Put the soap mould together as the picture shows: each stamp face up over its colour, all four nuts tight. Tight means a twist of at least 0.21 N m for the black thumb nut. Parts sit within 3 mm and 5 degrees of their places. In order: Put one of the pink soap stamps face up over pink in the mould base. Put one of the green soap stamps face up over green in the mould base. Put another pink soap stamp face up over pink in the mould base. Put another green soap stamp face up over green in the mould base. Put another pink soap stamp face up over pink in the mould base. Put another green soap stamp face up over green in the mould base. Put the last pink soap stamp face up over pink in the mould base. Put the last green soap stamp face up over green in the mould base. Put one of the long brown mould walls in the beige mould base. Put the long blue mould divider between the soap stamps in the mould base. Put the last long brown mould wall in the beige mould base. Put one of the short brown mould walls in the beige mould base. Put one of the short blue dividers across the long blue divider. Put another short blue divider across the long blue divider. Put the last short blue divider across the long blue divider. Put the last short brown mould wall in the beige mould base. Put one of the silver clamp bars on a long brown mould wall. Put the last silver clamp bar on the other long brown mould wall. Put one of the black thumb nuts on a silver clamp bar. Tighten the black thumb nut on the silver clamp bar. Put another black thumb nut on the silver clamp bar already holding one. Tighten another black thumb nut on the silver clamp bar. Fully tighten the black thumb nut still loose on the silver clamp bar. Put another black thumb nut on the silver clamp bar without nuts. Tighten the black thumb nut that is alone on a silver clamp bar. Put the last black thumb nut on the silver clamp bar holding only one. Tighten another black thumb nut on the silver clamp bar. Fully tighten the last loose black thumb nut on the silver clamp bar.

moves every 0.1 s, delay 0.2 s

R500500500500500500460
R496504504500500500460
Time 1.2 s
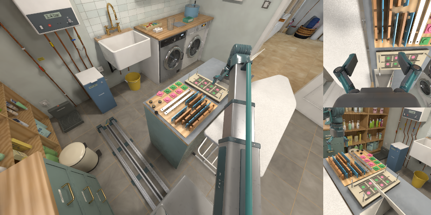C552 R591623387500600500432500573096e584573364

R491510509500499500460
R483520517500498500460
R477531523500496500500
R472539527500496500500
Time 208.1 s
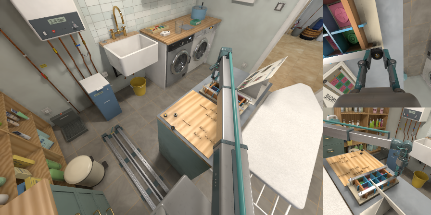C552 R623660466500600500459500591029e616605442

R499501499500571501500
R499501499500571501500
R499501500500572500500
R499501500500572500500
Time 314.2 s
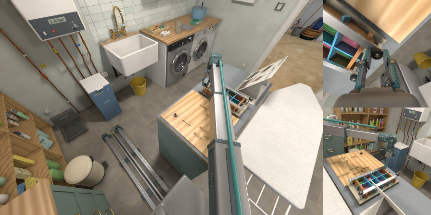C552 R598661444500600500401500516029e592605420

R500500498500566501500
R499500498500566501500
R499500498500566501500
R499500499500566501500
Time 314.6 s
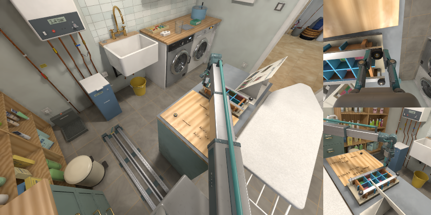C552 R598661444500600500449500586029e593605419

R499500499500565501500
R499500499500566500500
R499500499500566500500
R499500499500566500500
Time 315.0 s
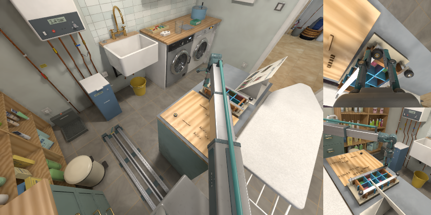C552 R598661444500600500525500597029e593605419

R499500500500565500500
R499500500500565500500
R499500500500562500500
R500500500500544500500
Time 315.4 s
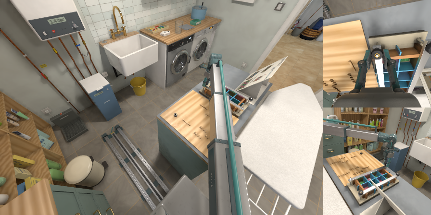C552 R598661444500600500586500551029e593605419

R500500500500524500500
hold
hold
hold
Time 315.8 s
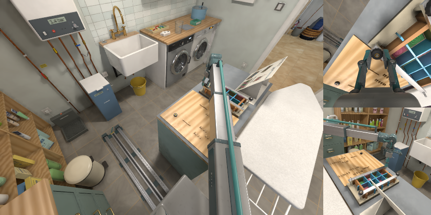C552 R598661444500600500600500496029e593605419

R500500500500495500515
R500500500500487500512
R500500500500469500500
R500500500500452500500
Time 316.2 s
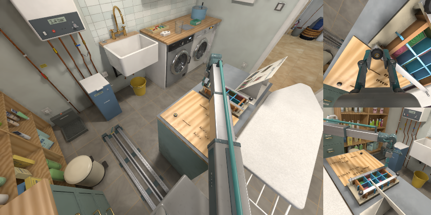C552 R598661444500600500600500496029e593605419

R500500500500440500500
R500500500500436500500
R500500500500435500500
R500500500500434500500
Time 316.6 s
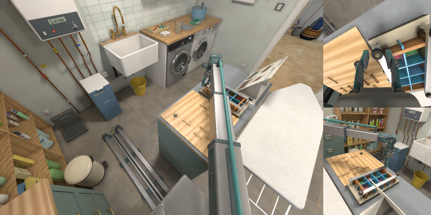C552 R598661444500600500591500542041e593605419

R500500500500434500500
R500500500500434500500
R500500500500434500500
R500500500500434500500
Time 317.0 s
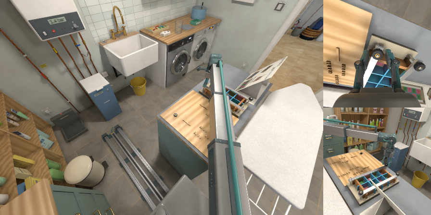C552 R598661444500600500535500594041e592605419

R500500500500435500500
R500500500500435500500
R500500500500435500500
R500500500500434500500
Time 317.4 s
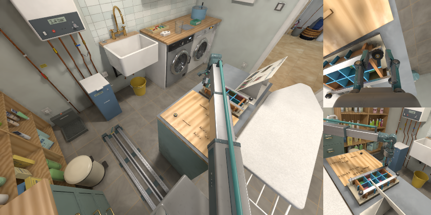C552 R598661444500600500459500591041e592605419

R500500500500434500500
R500500500500434500500
R500500500500434500500
R500500500500434500500
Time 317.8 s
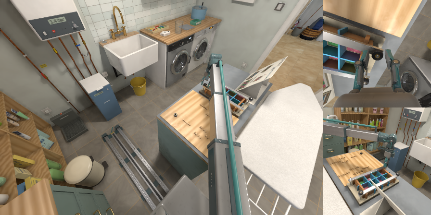C552 R598661444500600500407500536041e592605419

R500500500500434500500
R500500500500435500500
R500500500500435500500
R500500500500434500500
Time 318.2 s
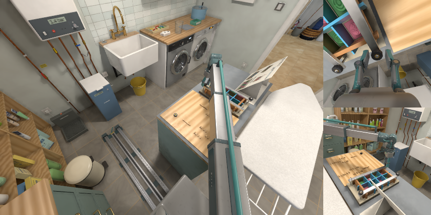C552 R598661444500600500409500459041e593605419

R500500500500434500500
R500500500500434500500
R500500500500435500500
R500500500500434500500
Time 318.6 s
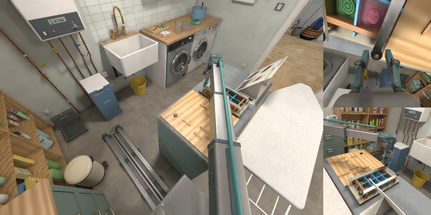C552 R598661444500600500464500407041e593605419

R500500500500434500500
R500500500501434500500
R500500500501435500500
R500500500500438500500
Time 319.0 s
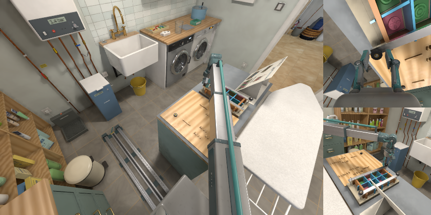C552 R598661444500600500531500405041e593605419

R500500500500456500500
hold
R500500500500493500500
hold
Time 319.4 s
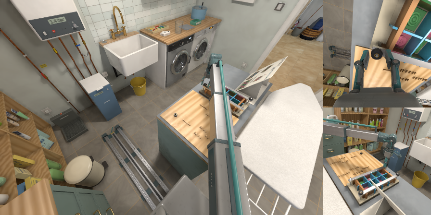C552 R598661444500600500591500457041e592605419

hold
R500500500500505500460
R500500500500513500500
R500500500500531500500
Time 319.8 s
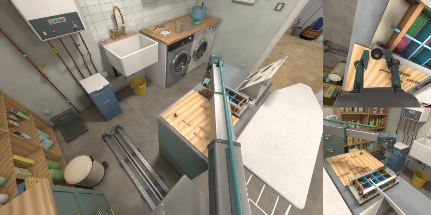C552 R598661444500600500593500463041e592605419

R500500500500548500500
R501500500500560500500
R501500500500564500500
R501501500500565500500
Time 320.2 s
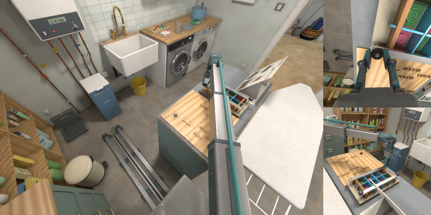C552 R598661444500600500578500438029e592605419

R501501500500566500500
R501501499500566500500
R501500499500566500500
R501500499499566500500
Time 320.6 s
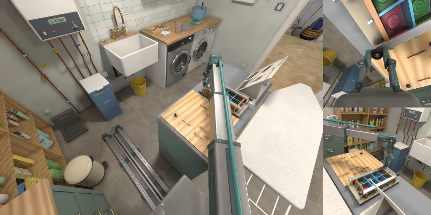C552 R598661444500600500513500401029e593605419

R501500499499566500500
R501501499499566500500
R501501498500566500500
R501501498500566500500
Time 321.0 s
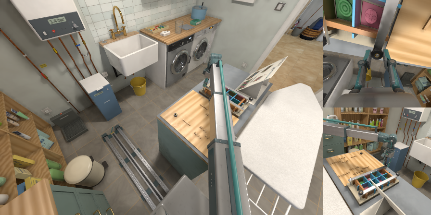C552 R598661444500600500439500421029e592605419

R501501498499566500500
R501500498499566501500
R500500498499566501500
R500500498499565501500
